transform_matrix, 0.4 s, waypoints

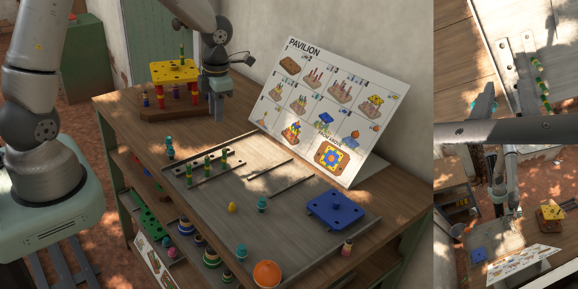R 475 -36 1017, 0 1 -100, -23 -97 -1, 31. Base. Camera -2 -743 1533, 46 67 -59, 83 -56 0
matrix: 0.973 -0.229 -0.001 0.475 -0.229 -0.973 0.007 -0.036 -0.002 -0.007 -1.000 1.017; gripper: 0.031
base: 0.000 0.000 0.000

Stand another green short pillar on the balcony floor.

matrix: 0.961 -0.276 -0.004 0.460 -0.276 -0.961 -0.002 -0.097 -0.003 0.003 -1.000 0.969
